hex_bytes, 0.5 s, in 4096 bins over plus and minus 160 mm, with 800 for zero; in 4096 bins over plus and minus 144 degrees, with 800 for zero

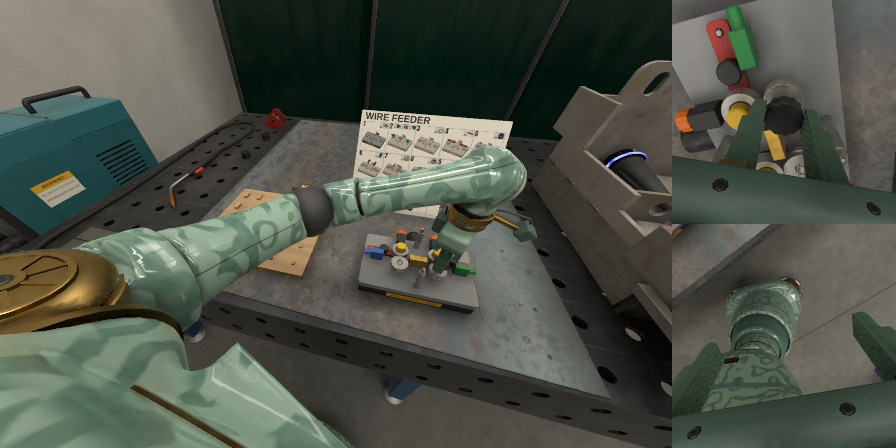R 307 163 16, 0 100 0, 82 0 -57, 110. L 228 390 289, 0 100 0, -65 0 -76, 30. Base. Head 35 44. Camera 496, 0 70 72, 100 0 0

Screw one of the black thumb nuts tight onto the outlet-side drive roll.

8008008008008008000007F98037E6801801648970800800800800800
